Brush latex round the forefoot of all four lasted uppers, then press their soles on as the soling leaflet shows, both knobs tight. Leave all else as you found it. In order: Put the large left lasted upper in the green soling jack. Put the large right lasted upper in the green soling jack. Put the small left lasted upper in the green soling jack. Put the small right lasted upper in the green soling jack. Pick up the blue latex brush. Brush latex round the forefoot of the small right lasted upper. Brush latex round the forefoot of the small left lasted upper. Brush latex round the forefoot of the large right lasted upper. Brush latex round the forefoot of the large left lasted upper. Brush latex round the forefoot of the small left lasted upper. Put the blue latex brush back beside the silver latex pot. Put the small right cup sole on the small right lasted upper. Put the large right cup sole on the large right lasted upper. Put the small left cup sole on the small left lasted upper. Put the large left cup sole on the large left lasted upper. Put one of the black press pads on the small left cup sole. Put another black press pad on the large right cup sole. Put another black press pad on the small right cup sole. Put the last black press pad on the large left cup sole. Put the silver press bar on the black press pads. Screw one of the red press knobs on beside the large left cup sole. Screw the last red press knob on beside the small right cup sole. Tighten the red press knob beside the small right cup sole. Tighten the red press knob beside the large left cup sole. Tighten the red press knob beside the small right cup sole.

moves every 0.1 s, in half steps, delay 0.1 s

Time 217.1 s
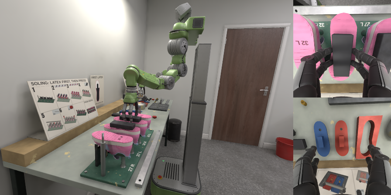C511 R488576690500600500475500403126t519426647i518574647m482574647r482426647e543513636 L482568434500600500472500404048t518532646i518467646m482468646r482532646e537519486

L468448533503498504500t500515500i500485500m500485500r500516500
L439468564503498506500t500514500i500487500m500486500r500515500
L420484586502496508500i500491500
L414494592504496509500
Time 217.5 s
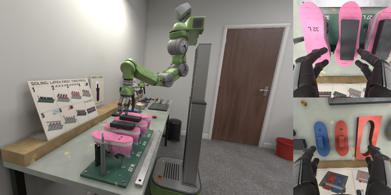C511 R488576690500600500475500403126t519426646i518574647m482574647r482426647e543513636 L471560445496600501473500404080t518548646i518452646m482452647r482548647e534515488

L414508592504496509500
L413520591503496511500
L414530589503498511500
L416536589505498512500
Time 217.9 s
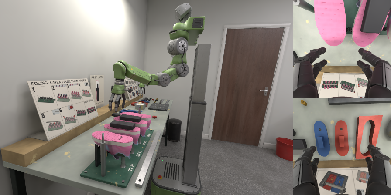C511 R488576690500600500475500403126t519426646i518574647m482574647r482426647e543513636 L452564464490600502476500403083t518549646i518451646m482451646r482550646e528516492

L415538590505496512500
L417538587503496511500
L423536581503496511500
L433532570503498511500
